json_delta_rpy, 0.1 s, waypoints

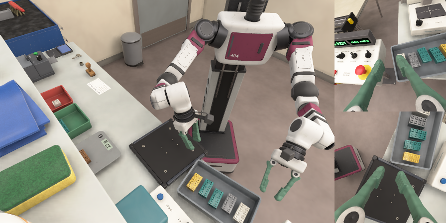R 548 -243 131, 20 31 -93, 82 -57 -1, 28. L 720 -14 146, 69 -43 -59, -53 -85 0, 28. Camera 968 -316 758, -67 -4 -74, -6 100 1

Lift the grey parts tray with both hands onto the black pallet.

{"right": {"position": {"x": 28.6, "y": 37.4, "z": 3.5}, "rotation": {"roll": 2.1, "pitch": -2.4, "yaw": 2.0}}, "left": {"position": {"x": -0.7, "y": -0.6, "z": -0.1}, "rotation": {"roll": 0.1, "pitch": -0.1, "yaw": -0.2}, "grip": 0.29}}
